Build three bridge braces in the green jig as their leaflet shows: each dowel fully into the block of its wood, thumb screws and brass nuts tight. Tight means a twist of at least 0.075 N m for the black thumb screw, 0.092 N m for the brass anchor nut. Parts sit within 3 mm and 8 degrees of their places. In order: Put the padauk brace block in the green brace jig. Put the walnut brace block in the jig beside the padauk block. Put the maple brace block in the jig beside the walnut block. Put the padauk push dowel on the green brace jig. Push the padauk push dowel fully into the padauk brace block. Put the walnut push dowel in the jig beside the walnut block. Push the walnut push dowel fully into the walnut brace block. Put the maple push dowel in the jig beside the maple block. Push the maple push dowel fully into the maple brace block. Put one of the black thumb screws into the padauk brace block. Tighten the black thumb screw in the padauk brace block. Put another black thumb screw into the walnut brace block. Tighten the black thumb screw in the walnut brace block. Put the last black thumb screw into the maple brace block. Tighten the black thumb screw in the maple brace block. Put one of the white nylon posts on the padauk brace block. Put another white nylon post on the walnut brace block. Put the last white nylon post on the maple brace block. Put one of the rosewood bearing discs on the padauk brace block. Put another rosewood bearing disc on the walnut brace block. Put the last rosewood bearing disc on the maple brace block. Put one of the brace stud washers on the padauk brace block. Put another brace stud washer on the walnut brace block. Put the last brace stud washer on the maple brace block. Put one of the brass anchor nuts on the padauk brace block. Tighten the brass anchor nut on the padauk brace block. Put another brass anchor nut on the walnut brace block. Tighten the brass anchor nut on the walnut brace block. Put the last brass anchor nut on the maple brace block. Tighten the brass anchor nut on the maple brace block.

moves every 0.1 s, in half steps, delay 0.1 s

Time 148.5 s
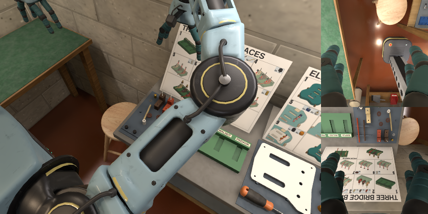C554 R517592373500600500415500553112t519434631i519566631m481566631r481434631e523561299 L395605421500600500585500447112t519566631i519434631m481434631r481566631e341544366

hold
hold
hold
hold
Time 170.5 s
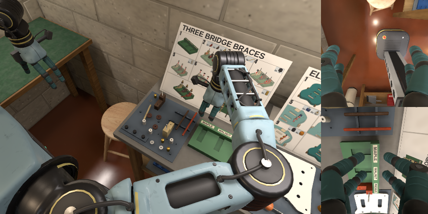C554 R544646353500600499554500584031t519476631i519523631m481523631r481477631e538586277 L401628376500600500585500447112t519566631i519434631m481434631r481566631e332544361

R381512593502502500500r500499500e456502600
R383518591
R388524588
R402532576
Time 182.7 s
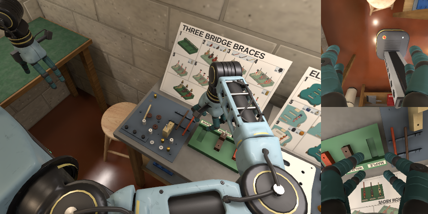C554 R541647343500600500427500568033t519476631i519524631m481524631r481475631e540586267 L401628376500600500585500447112t519566631i519434631m481434631r481566631e332545360

R415500512500384502500e497498523
R414502510500384502500e496496528
R413506506500384500500
R413508504500384500500
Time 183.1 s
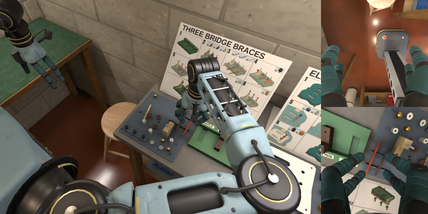C554 R527648346500600500400500509032t519476631i519524631m481524631r481475631e539587271 L401628376500600500585500447112t519566631i519434631m481434631r481566631e332544360

R415512502500386500500
R418518499500388500500
R425524496500396502500e493508526
R436532496500408502500e493510524
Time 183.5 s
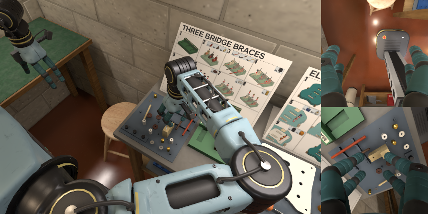C554 R513650347501600500415500447032t519476631i519524631m481524631r481475631e539588275 L401628376500600500585500447112t519566631i519434631m481434631r481566631e332544360

R454536496500432502500e494510520
R472536496500458500500
R487528495
R495516497
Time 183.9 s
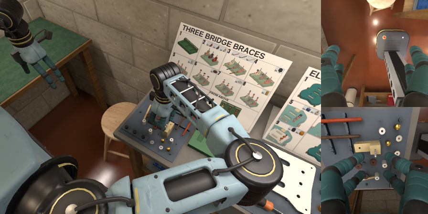C554 R504655346500600500446500416032t519476631i519524631m481524631r481475631e538589279 L401628376500600500585500447112t519566631i519434631m481434631r481566631e332544360

hold
R500502498
hold
hold
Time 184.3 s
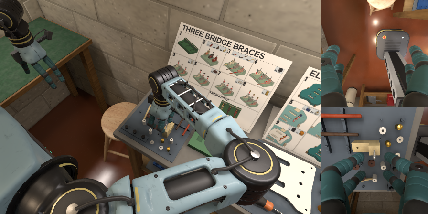C554 R504657346500600500448500414032t519476631i519524631m481524631r481475631e537590279 L401628376500600500585500447112t519566631i519434631m481434631r481566631e332544360

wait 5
R502506498
R502512498
R503522495500500502500
R501530496
R501530496
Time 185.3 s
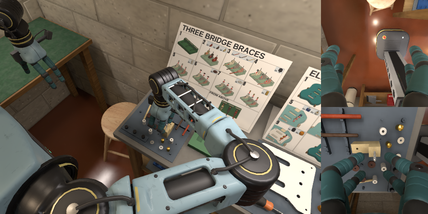C554 R504659346500600500448500414032t519476631i519524631m481524631r481475631e537591279 L401628376500600500585500447112t519566631i519434631m481434631r481566631e332544360

R502526498
R500520498
R500514498
hold
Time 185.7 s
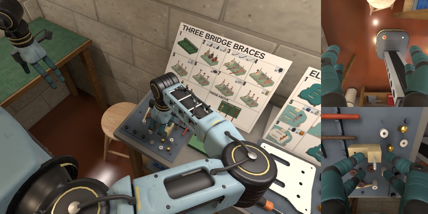C554 R504664346500600500448499414032t519476631i519524631m481524631r481475631e537593279 L401628376500600500585500447112t519566631i519434631m481434631r481566631e332544360

hold
hold
Rt500505500i500495500m500495500r500505500
hold
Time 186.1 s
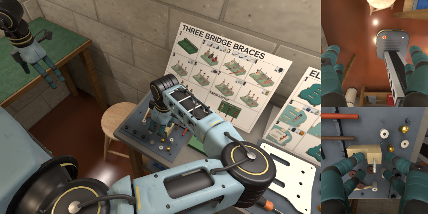C554 R504665346500600500448499414032t519476631i519524631m481524631r481475631e537593279 L401628376500600500585500447112t519566631i519434631m481434631r481566631e332544360

Rt500505500i500495500m500495500
Rt500505500i500495500m500495500r500505500
Rt500505500i500495500m500495500r500505500
Rt500503500i500495500m500495500
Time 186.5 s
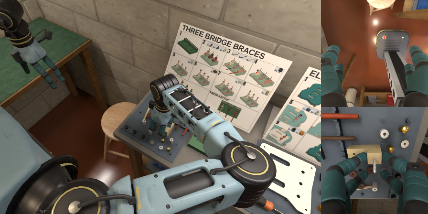C554 R504665346500600500448500414020t519482631i519518631m481517631r481481631e537593279 L401628376500600500585500447112t519566631i519434631m481434631r481566631e332544360

Rt500499500i500500499m500495500r500505500
Ri500500499m500495500r500505500
Rm500495500
Rm500495500r500505500
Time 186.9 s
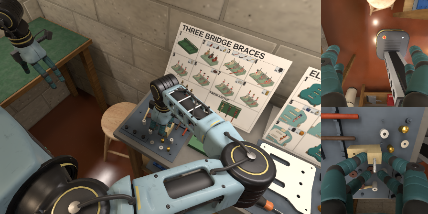C554 R504665346500600500448500414021t519482632i519519631m481512631r481487631e537593279 L401628376500600500585500447112t519566631i519434631m481434631r481566631e332544360

Rm500495500r500505500
Rm500495500r500505500
Rm500496500r500505500
Rt500502500m500499500r500501500
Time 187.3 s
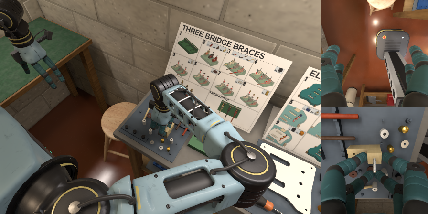C554 R504665346500600500448500414021t519481631i519519631m481506632r481492631e537593279 L401628376500600500585500447112t519566631i519434631m481434631r481566631e332544360

Rt500511496i500485495m500486493r500513493
R500498498502498500500t500520491i500472486m500473482r500526483
Rt500524487i500464478m500466474r500533475
Rm500468475r500532477
Ri500464479r500532477
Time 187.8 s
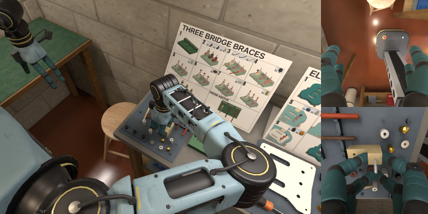C554 R504665346500600500449500414016t519485630i519517631m481504630r481494630e537593278 L401628376500600500585500447112t519566631i519434631m481434631r481566631e332544360

R498500498500500498500t500522489m500468475
hold
hold
hold
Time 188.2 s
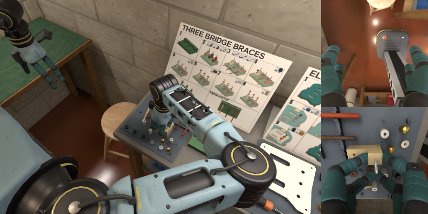C554 R504665346500600500449500414015t519485630i519517631m481504630r481494630e537593279 L401628376500600500585500447112t519566631i519434631m481434631r481566631e332544360

R500488498
R502478498500504502500
R506468501500520502500
R513462503500542500500
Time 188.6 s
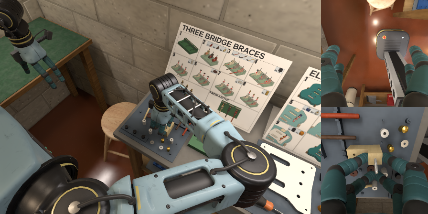C554 R504664346500600500449500414015t519485630i519517631m481504630r481494630e537593279 L401628376500600500585500447112t519566631i519434631m481434631r481566631e332544360

R522464508500566500500
R529468512500586500500e502490498
R538474514500600500500e500486502
R542480513500606500500
